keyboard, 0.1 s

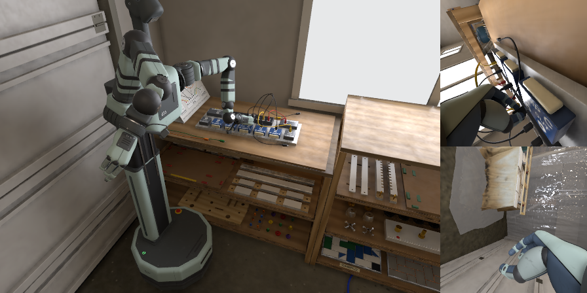R -290 468 547, -64 77 -3, 5 0 -100, 11, tips 13 22 104, 13 56 105, 6 37 62, -8 34 55. L 153 914 1521, 20 51 84, -97 -3 25, 0, tips 13 -32 103, 14 -49 105, 5 -38 53, -9 -36 47. Base. Camera 996, -2 58 81, 100 3 0

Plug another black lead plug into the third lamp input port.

R> x1 L> f2 s1
